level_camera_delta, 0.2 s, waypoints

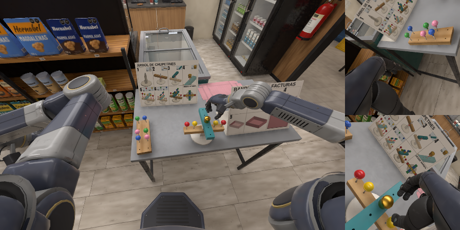R 199 482 384, 1 100 0, -46 1 89, 35, tips 15 21 125, 24 72 125, 6 72 125, -10 40 66, -21 39 59. L -437 496 227, 0 100 -1, -55 -1 -83, 96, tips 15 12 123, 21 -106 124, 4 -106 125, -13 -107 122, -28 -104 102. Base. Head 0 52. Camera 1518, 0 79 61, 100 0 0

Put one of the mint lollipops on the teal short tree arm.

R451501498500490500500t500500500i500500500m500500500r500500500l501500500 L500500500500500500500t500500500 B500500500
